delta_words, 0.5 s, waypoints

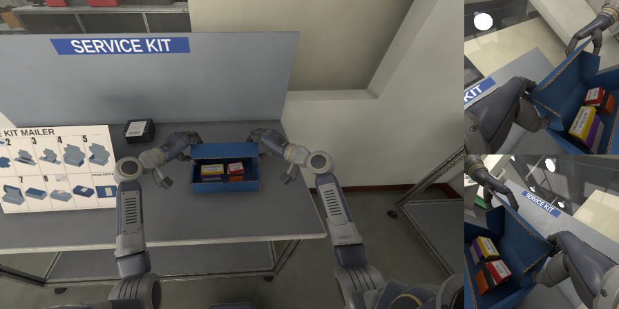R 83 465 498, -45 74 51, -55 -68 49, 46, tips 15 16 124, 21 78 125, 4 77 125, -12 78 121, -27 80 109. L -133 464 488, 39 74 55, -49 67 -55, 43, tips 14 -17 124, 21 -76 125, 4 -75 125, -13 -70 121, -28 -72 109. Base. Camera 1473, 0 71 71, 100 0 0

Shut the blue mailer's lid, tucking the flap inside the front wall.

R right 1 down 21 near 14 tipaway 13 tipleft 1 close 2t502502501i500500501m500500501r500500500l500500500 L right 1 down 21 near 16 tipaway 12 tipleft 1 close 3t501498500i500502500r500500500l500500500
